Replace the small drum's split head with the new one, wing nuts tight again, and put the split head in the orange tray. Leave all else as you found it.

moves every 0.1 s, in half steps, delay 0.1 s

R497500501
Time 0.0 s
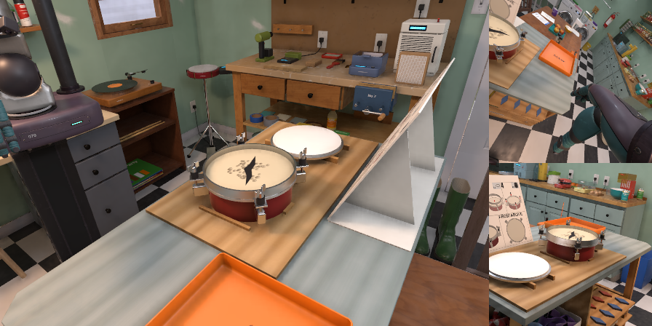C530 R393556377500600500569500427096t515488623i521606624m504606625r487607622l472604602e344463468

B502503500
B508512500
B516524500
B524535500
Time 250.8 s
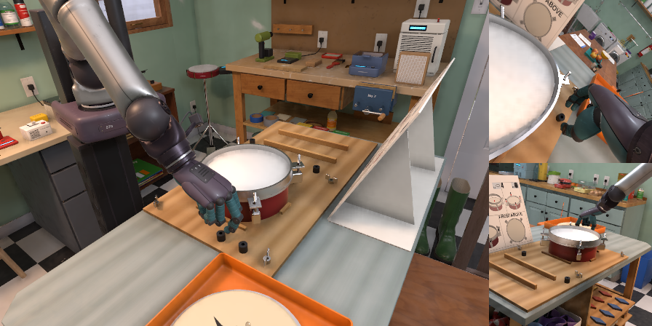C530 R486604371500600500589500455033t515523624i524570625m506571625r490540566l478539559e412490422

R499514502
R499528502
R499538502
R498536499
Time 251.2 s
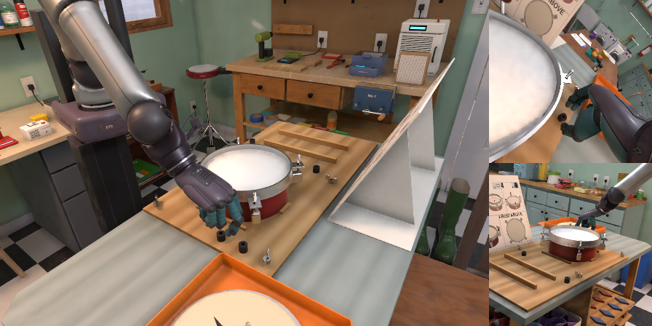C530 R486607371500600500589500455033t515523624i524570625m506571625r490540566l478539559e413491421

R497530501
R497522501
R499514502
hold
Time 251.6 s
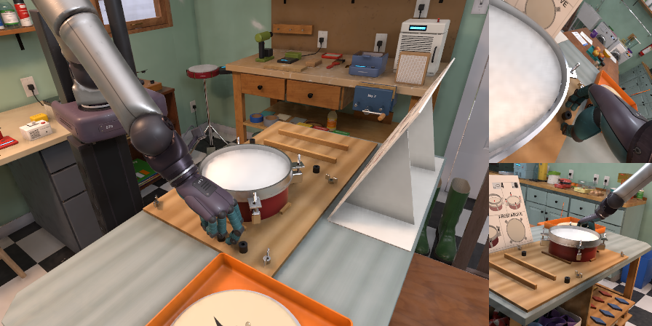C530 R486612371500600500589500455033t515523624i524570625m506571625r490540566l478539559e412495417

hold
Rt500506500i500494500m500494500
Rt500512500i500488500m500488500
Rt500512500i500488500m500488500
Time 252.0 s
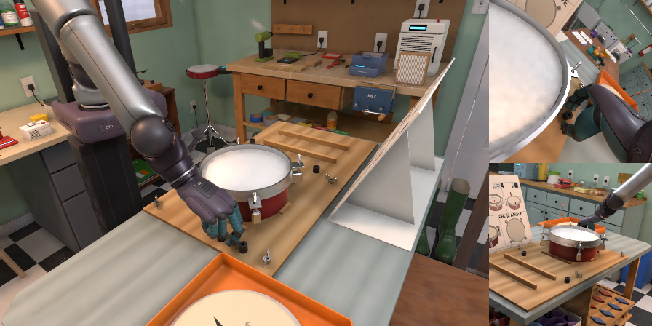C530 R486612371500600500589500455027t515525624i524567625m506568625r490540566l478539559e412495417

Rt501503499i500498499m500499499
Rt501509497i499496498m500496498r500500498l501500499
Rt502514496i499494498m500494498r500500497l501500497
Rt501511497i499494499m500494498
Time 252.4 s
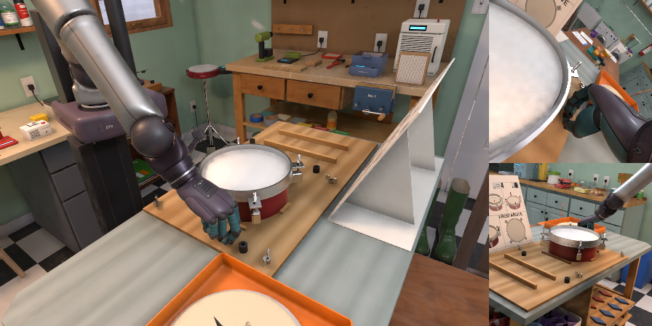C530 R486612371500600500589500455011t515534623i524560625m506560624r490540565l479539559e413495417

Rt501507498i499495499m500496499r500500497l501500497
Rr500500497
R499486502t501507498l500500498
R501462503t501508498r500500497l500500498
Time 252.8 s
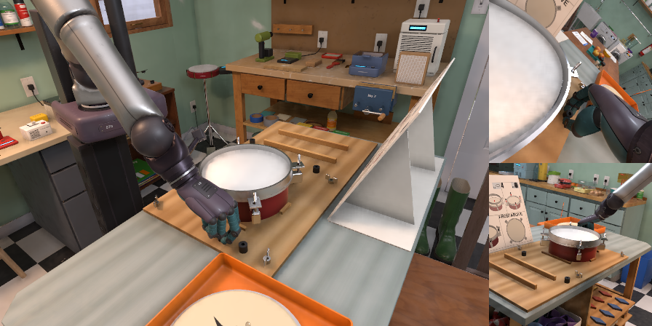C530 R486612371500600500589500455010t515535623i524559625m506559625r490540561l479539555e412495417

R501426503l500500498
R501394503i499494498r500501497l500501498e508438566
R496378505t501509497l500501498e505432578
R492380510
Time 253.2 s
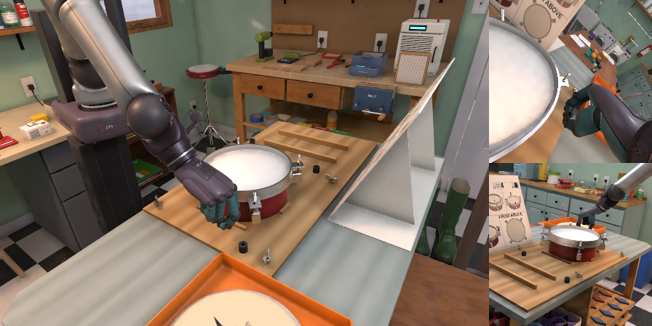C530 R486600371500600500589500455009t515535624i524559625m506559625r491540558l479540553e413489423

R487398516500506500500m500496498r499501499l500501499
R481426525500516500500t501509497
R478452534500528500500t501510497r499501499l500501499
R477472542500538500500r500501499
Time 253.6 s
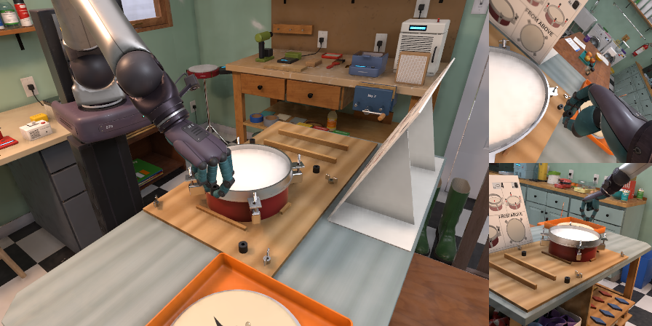C530 R484584374500600500587500451009t515535623i524559625m506559625r490541557l478541551e412479435

R474486550500546500500
R469494555500548500500i499493498r500501499
R466498558500550500500t501511497m499495498
R465498559500550500500
